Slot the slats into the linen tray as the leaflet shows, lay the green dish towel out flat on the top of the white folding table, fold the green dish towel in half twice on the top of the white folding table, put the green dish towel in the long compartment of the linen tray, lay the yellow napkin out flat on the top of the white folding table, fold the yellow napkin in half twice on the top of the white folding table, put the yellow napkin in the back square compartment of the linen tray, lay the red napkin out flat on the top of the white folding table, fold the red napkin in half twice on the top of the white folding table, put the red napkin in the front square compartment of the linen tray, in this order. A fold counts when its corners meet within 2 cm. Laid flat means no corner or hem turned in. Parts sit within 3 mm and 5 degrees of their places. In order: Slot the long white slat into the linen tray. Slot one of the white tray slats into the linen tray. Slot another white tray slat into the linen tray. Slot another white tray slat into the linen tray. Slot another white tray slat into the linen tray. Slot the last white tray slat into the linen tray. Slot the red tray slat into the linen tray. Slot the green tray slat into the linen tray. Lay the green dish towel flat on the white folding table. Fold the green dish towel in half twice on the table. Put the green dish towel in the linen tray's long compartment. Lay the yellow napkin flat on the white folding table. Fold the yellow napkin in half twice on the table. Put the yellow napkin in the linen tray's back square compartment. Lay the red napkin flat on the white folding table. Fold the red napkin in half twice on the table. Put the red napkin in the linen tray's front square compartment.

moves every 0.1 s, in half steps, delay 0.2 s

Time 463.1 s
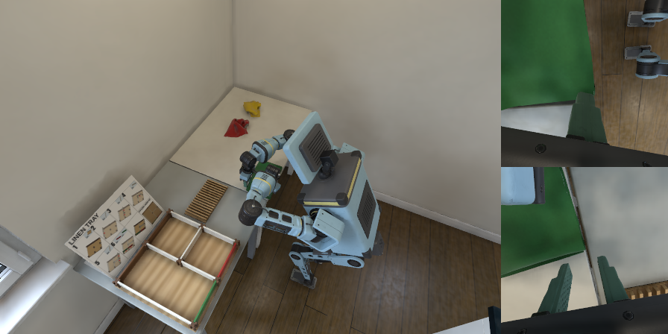C550 R502827489500600500459500409034e563779536 L536841479500600500575500434000e505775409

L498516501
L498516501
L500514500
L500510500
hold
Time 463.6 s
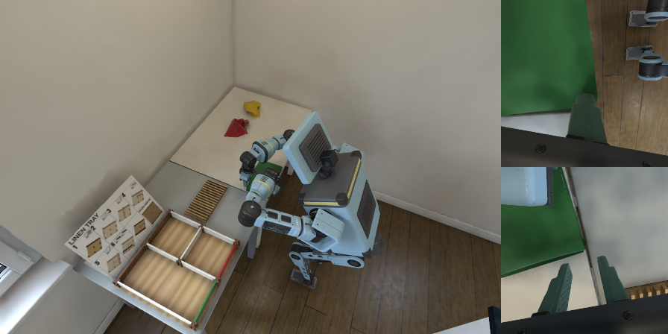C550 R502827489500600500459500409034e563779536 L535846479500600500575500434000e505777410

hold
hold
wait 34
L500492500500496500500
L501476502500492500514
L503462505500488500508
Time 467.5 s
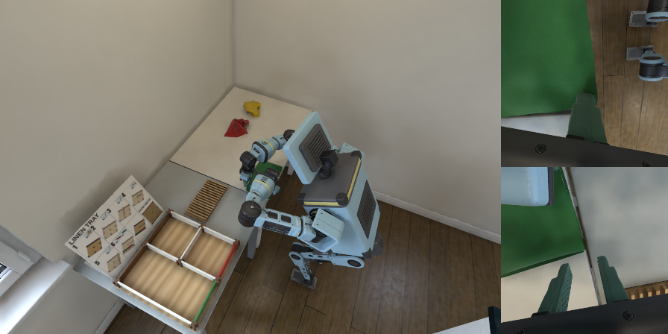C550 R502827489500600500459500409034e563779536 L535845479500600500576500435000e505777409

L504454507500482500516e507470505
L507452512500476500500
L509456516499472498518
L508464514499474498500
L506472510500480500500
